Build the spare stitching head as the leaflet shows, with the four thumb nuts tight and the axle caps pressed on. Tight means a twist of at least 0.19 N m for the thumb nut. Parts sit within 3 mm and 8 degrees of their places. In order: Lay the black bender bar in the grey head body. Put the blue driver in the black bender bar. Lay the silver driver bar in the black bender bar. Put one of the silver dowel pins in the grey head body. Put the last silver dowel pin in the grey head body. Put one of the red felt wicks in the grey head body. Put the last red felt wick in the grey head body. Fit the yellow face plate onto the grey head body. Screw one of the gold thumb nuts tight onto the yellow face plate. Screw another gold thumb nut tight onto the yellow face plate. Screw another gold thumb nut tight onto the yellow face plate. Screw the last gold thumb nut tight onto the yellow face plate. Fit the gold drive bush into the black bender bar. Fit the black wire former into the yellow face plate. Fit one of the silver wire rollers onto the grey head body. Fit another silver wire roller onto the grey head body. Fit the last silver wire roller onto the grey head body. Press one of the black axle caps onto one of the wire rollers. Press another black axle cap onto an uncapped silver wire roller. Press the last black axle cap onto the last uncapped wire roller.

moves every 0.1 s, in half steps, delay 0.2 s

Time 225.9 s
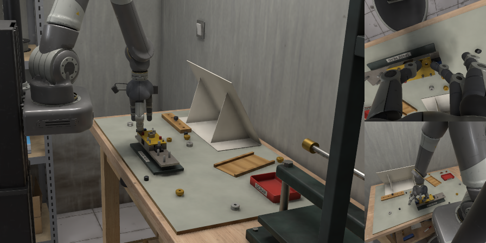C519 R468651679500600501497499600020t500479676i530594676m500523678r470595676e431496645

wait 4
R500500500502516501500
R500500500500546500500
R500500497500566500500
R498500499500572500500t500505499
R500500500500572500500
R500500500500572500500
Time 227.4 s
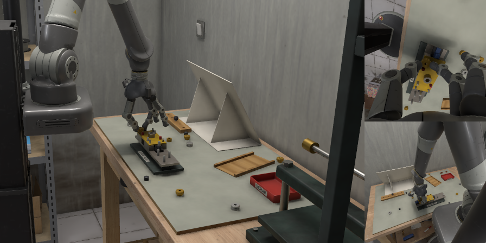C519 R467651677501600501587499548017t500480676i530596675m500521677r470596676e424497651

Ri500503498r500504498
hold
hold
R500500500t500502499m500497499
Rt500501500m500499500r500499500
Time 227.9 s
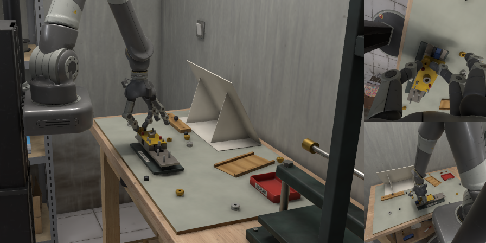C519 R468651678501600501578499563017t500481675i530602672m500521677r470603672e426497649

Rt500499500i500499501m500501500
Rt500497500m500503500
Rt500496500m500504500
Rt500493500i500504498m500505500r500504498
Rt500493500i500513492m500503500r500512493
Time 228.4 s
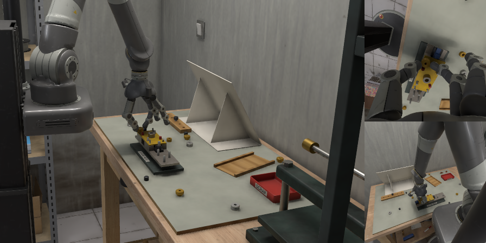C519 R468651678501600501578499563021t500479675i530602673m500523677r470602672e426497649

Ri500516490r500514491
Ri500515490r500514490
Ri500511492m500500501r500511491
Ri500506495r500508494
Ri500503497r500505496
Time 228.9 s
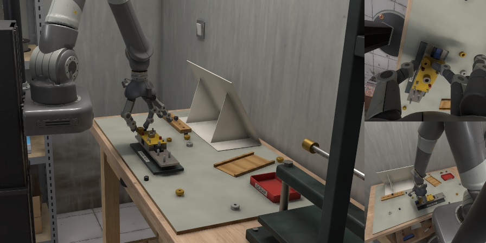C519 R468651678501600501578499563032t500471675i530620661m500526677r470618662e426497649

hold
Rt500500501i500503497
hold
Ri500505496
hold
Ri500502498
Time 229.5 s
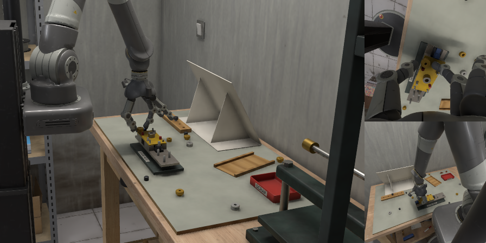C519 R468651678501600501578499563032t500471676i530622660m500527678r470624657e426497649

hold
hold
R500500500500490500500
R500500500500466500500
R501500498500448500500
R501500498500442500500
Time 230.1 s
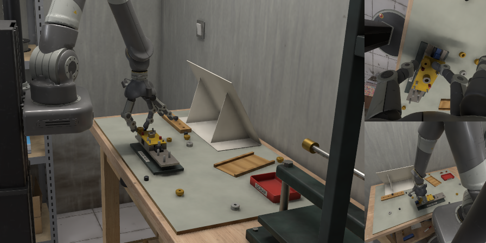C519 R468651678501600501573499569032t500471676i530625657m500527678r470624657e427496649

R502500501500440500500
R502500501500440500500
R500498500500452500500
R500498500500476500500
R500500500
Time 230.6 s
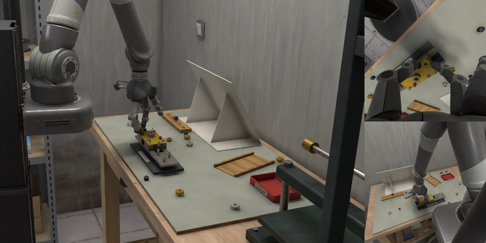C519 R468651679500600501525499597032t500471676i530625657m500527678r470624657e431496645

hold
hold
hold
hold
hold
Rt500506500m500494500
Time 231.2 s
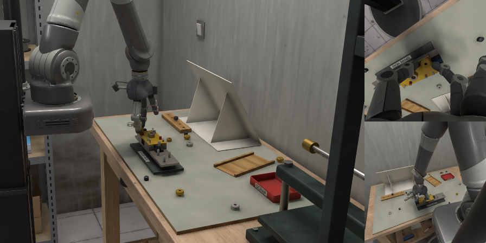C519 R468651679500600501519499598032t500471676i530625657m500527678r470624657e431496645

hold
Rt500506500m500494500
Rt500506500m500498500
Rt500506500
Rt500501499m500498499
Rt500503499i500498501m500493498r500499501
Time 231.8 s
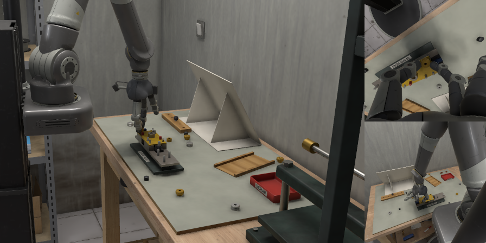C519 R468651679500600501519499598020t500479677i530625657m500522679r470624657e431496645

Rt500506497i500493506m500488496r500493506
Ri500493506
Rt500505498i500492506m500491497r500492506
Ri500492506r500492506
Ri500492506r500492506
Ri500492505r500492505
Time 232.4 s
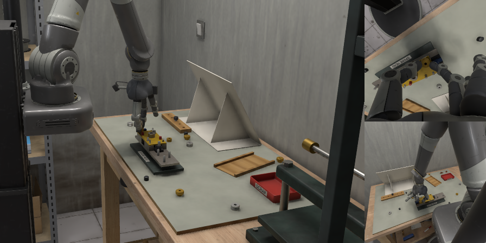C519 R468651679500600501519499598017t500480675i530614665m500520678r470615665e431496645

Ri500494504r500493504
hold
Ri500496502r500496502
hold
hold
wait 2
